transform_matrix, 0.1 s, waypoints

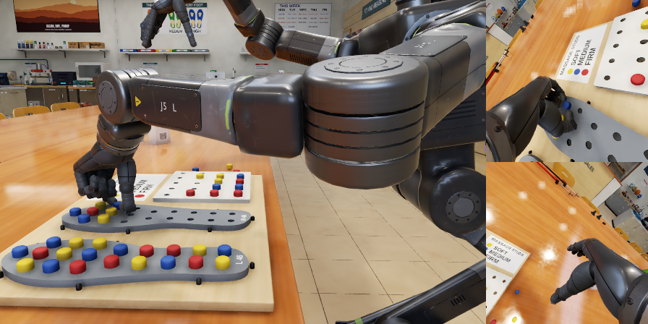R 582 -117 323, 0 0 -100, 100 0 0, 96, tips 15 -12 123, 21 106 124, 4 106 125, -13 107 122, -28 104 102. L 591 227 17, 0 0 -100, -76 66 0, 13, tips 18 -27 106, 18 -65 107, 7 -43 68, -10 -41 60, -21 -40 54. Camera 346 770 230, 6 -97 -22, -100 -6 1
right matrix: 0.000 1.000 -0.003 0.582 1.000 0.000 -0.002 -0.117 -0.002 -0.003 -1.000 0.323; gripper: 0.096; thumb: 0.015 -0.012 0.123; index: 0.021 0.106 0.124; middle: 0.004 0.106 0.125; ring: -0.013 0.107 0.122; little: -0.028 0.104 0.102
left matrix: -0.656 -0.755 -0.002 0.591 -0.755 0.656 -0.001 0.227 0.002 0.001 -1.000 0.017; gripper: 0.013; thumb: 0.018 -0.027 0.106; index: 0.018 -0.065 0.107; middle: 0.007 -0.043 0.068; ring: -0.010 -0.041 0.060; little: -0.021 -0.040 0.054

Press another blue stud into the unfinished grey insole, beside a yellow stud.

right matrix: 0.000 1.000 -0.001 0.582 1.000 0.000 -0.001 -0.118 -0.001 -0.001 -1.000 0.323
left matrix: -0.656 -0.755 -0.002 0.591 -0.755 0.656 0.000 0.226 0.002 0.002 -1.000 0.021; thumb: 0.018 -0.028 0.106; index: 0.018 -0.068 0.108; ring: -0.010 -0.041 0.059
